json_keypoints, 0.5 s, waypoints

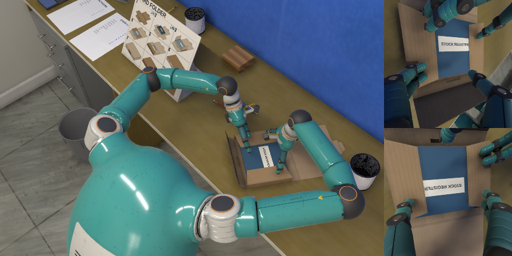R 497 -168 55, -1 28 -96, 70 69 19, 126, tips 0 -76 145, 12 73 147, -12 74 146. L 466 -70 66, -12 -48 -87, -70 -58 42, 79, tips 0 48 146, 12 -48 147, -12 -48 147. Base. Camera -272 -508 1302, 43 42 -80, 62 -78 -7
{"right": {"points": [499.0, -201.9, 170.5, 446.0, -218.2, 41.5, 548.5, -118.0, 69.4], "thumb": [0.0, -76.1, 145.1], "index": [11.5, 73.5, 147.1], "middle": [-11.5, 73.9, 146.3]}, "left": {"points": [480.4, -12.7, 170.8, 431.0, -98.9, 87.2, 500.1, -41.3, 45.7], "thumb": [0.0, 48.2, 145.7], "index": [11.5, -48.0, 146.9], "middle": [-11.5, -47.9, 146.6]}, "base": [0.0, 0.0, 0.000]}

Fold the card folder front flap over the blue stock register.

{"right": {"points": [501.4, -199.6, 167.8, 451.6, -212.5, 38.9, 549.2, -116.9, 67.1], "thumb": [0.0, -72.1, 146.1], "index": [11.5, 74.0, 146.3], "middle": [-11.5, 74.0, 146.2]}, "left": {"points": [480.8, -12.7, 170.3, 430.9, -99.4, 87.1, 500.8, -41.1, 44.9], "thumb": [0.0, 47.6, 145.7], "index": [11.5, -48.5, 147.2], "middle": [-11.5, -49.9, 146.6]}, "base": [0.1, 0.1, 0.001]}
